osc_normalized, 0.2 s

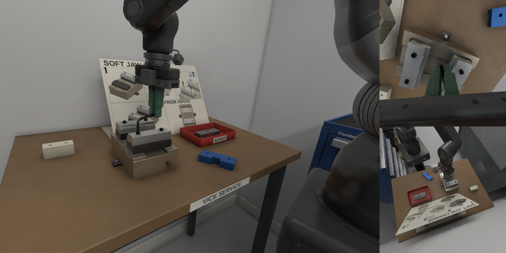R 532 104 136, 3 1 -100, -97 -25 -3, 5. Camera 133 419 265, 62 -72 -31, -74 -67 7

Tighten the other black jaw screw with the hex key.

[-0.004, 0.001, 0.000, 0.000, 0.000, -0.009, 1.00]
